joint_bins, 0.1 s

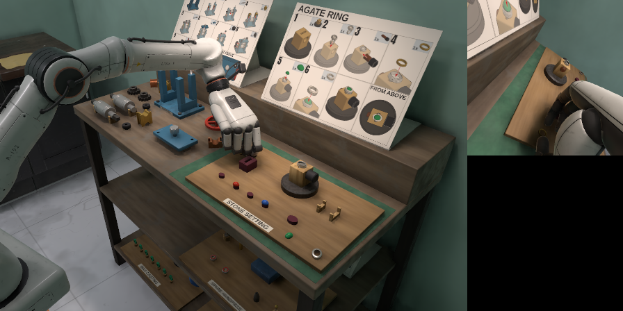R joints 12 43 61 -69 102 75, 692 -275 13, 0 -1 -100, -37 -93 1, 11, tips 24 43 154, 25 89 157, 9 62 106, -14 57 94, -30 56 85. Torso joints 355. Camera -127 -763 641, 70 44 -55, 53 -85 0

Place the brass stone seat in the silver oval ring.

128 128 128 128 128 128 20 128 128 128 128 128 128 128 128 128 128 128 128 128 128 128 128
